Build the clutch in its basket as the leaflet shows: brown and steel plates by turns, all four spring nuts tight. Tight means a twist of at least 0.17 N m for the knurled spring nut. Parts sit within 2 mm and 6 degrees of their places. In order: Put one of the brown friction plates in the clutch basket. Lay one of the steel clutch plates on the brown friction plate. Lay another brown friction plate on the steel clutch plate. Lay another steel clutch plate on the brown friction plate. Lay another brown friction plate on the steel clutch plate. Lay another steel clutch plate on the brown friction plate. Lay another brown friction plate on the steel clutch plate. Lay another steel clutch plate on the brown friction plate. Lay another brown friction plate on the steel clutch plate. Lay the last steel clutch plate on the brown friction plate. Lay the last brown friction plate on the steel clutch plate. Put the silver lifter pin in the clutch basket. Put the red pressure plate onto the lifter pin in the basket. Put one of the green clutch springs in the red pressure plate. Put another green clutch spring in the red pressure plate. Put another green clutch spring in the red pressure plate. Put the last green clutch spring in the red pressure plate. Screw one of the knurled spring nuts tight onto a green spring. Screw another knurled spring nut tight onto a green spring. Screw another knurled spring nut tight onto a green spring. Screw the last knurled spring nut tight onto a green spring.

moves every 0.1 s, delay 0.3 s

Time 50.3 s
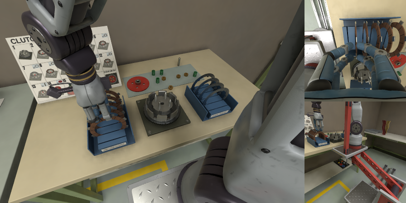C549 R466587314500600500467500594007t519489646i518511647m482512647r482489647e530467274 E481549

R500514500
R501511499
hold
R500502500
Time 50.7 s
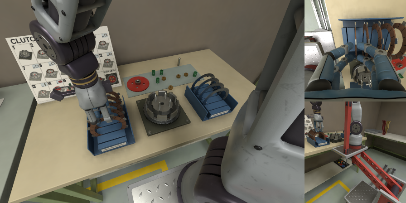C549 R465592314500600499467500594007t519489646i518511647m482512647r482489647e527468276 E481549

hold
Rt500503500i500496500m500496500r500504500
Rt500505500i500495500m500495500r500505500
Ri500495500m500495500r500505500
Rt500505500i500495500m500495500r500505500
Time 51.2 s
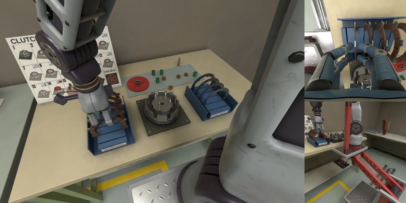C549 R466594314500600500467500594007t519489646i518511647m482511647r482489647e526468277 E481549

Rt500512494i500481490m500481490r500519490
R500500500t500525484i500464475m500464475r500536475
Rt500533474i500454458m500454458r500546459
Ri500455461m500455461r500544461
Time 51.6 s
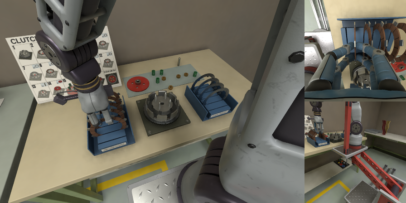C549 R465594314499600500467500594000t519493647i518508647m482507647r482493647e526468277 E481549

Rt500531476
R500498500t500531477m500456462r500544462
R500492500
R500483500
R500471500498500500500
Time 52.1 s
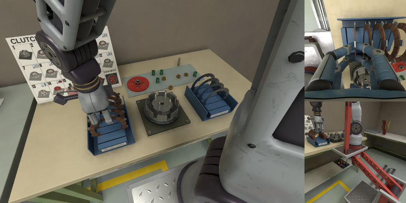C549 R465594314500600500467500594000t519494645i518506646m482506646r482494646e526468277 E481549

R500463501495501499500
R504460505490503498500
R508465510486504498500
R516476517483505498500
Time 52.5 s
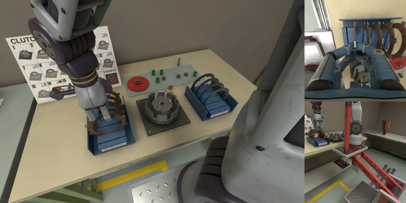C549 R465585314499600498467502594000t519494645i518506646m482506646r482494646e531467274 E481549

R523487524481505497500
R529495529480505496500
R532499530480505497500
R533501530480505497500
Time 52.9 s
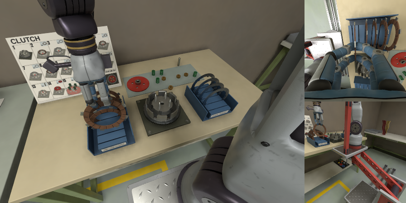C549 R470573318501598479473521594000t519494645i518506646m482506646r482494646e531467278 E481549

R533501530480506497500
R533504531481505496500
R534507532481505497500
R536512533480505497500
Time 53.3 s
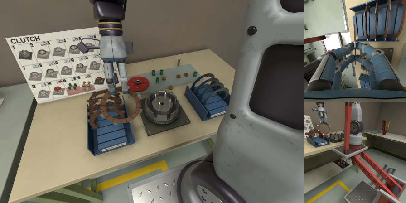C549 R481572328503589455479544587000t519494645i518506646m482506646r482494646e528470289 E481549

R537516533480505497500
R538519534481505496500
R538520534481505496500
R537521532481505497500
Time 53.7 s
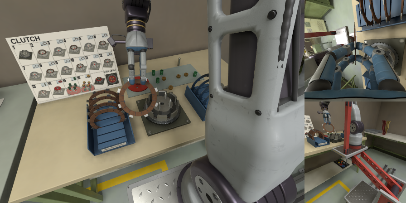C549 R497575342501571430489570571000t519494645i518506646m482506646r482494646e526480315 E481549

R533523529481505497500
R525527522484504498500
R515531515486503498500
R507528506490502498500
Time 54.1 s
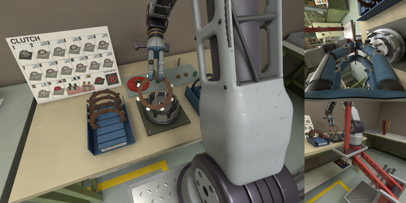C549 R510581353499553415496585553000t519495645i518506646m482506646r482494646e529492332 E481549

R502523502494501499500
R500512499497501499500
hold
R500500499500500500500t500530478
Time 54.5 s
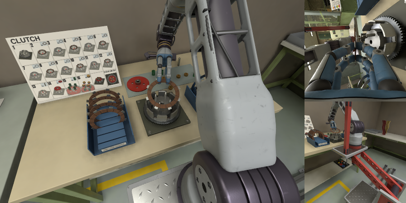C549 R517592360495535407501594535000t519495645i518506646m482506646r482494646e531507348 E481549

R500500500
hold
hold
hold
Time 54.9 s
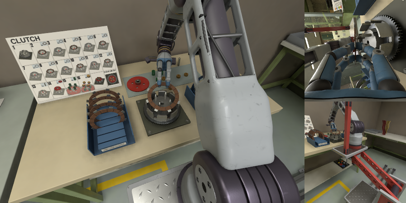C549 R517595360495533406502594533000t519494645i518506646m482506646r482494646e531510350 E481549

R500504500
R500508499
R499513500
R499515500
R499514501
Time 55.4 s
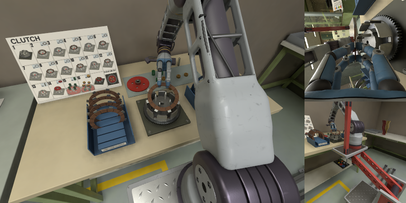C549 R517597360495533406502594533000t519494645i518506646m482506646r482494646e531511351 E481549

R500510500t500524485i500463473m500464473r500536474
R500506500t500509496i500486493m500486493r500514493
Rt500499500i500500501m500500501r500501500
Ri500501500m500501500r500499500
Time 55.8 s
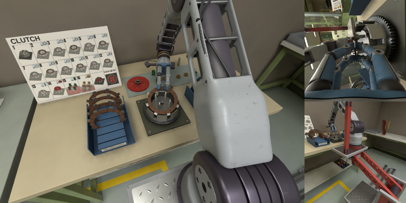C549 R517601360495533406502594533000t519494645i518506646m482506646r482494646e531514353 E481549

hold
Rt500500499i500500499m500500499r500500499
Rt500499499i500501499m500501499r500500499
hold
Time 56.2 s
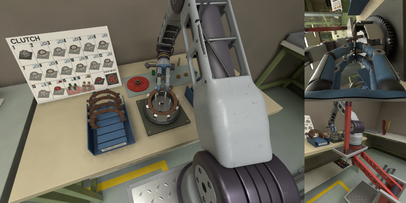C549 R517602360495533406502594533001t519492646i518508647m482508647r482492647e531515353 E481549

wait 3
R500499504502500500500r500501499
R501497507503500500500i500502500
R501495511505500499500m500501500
R501494514506500499500t500501500i500500501
R500489514508499499500t500502500i500499500
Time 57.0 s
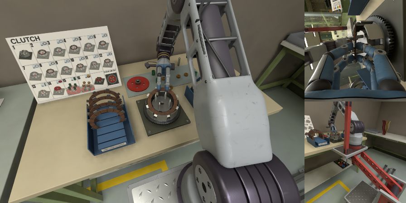C549 R517602361495535406502594535003t519490645i518509646m482509646r482491646e531514353 E481549

R500484513510498500500i500499500m500499500r500500501
R500476507513496500500t500500501i500501500m500501501r500498501
R501472504515494499500t500498501
R503469499516493498500t500497501r500498500
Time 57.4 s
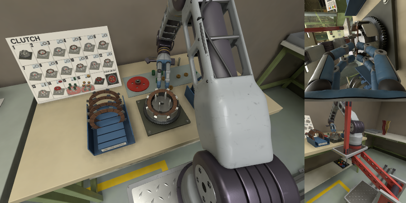C549 R517599366496543410502590543002t519492645i518510646m482510646r482492645e531510350 E481549

R508472497517492499500m500501500r500498500
R520478492517492499500
R533485488517493499500m500501500
R544492485516493498500
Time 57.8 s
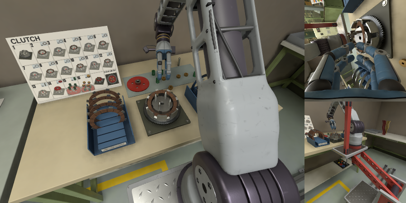C549 R518588367504561421499579561005t519490646i518511646m482510647r482490646e531496338 E481549

R550494483516493498500t500499500
R552496483516493499500
R553495483517493499500
R553495483517492498500
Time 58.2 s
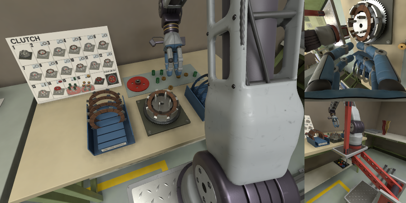C549 R532584363512577438493563577006t519489646i518511646m482511647r482489646e538482321 E481549

R553495482516492498500
R551496483516493498500
R547499484516493498500
R535504487517493498500
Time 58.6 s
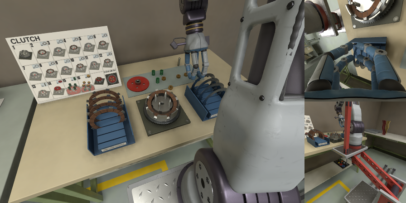C549 R554582357518589459485544589007t519488646i518511646m482511647r482489646e545472302 E481549

R522509492517492499500
R510514495518492499500
R504516497517493498500
R500514497514494498500
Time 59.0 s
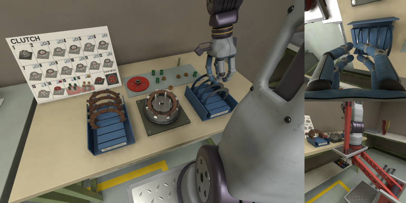C549 R571583352522596482477523594007t519488646i518511646m482511647r482489646e548468285 E481549

R500510499510496499500
R500506499506498500500
R500503500503499500500
hold
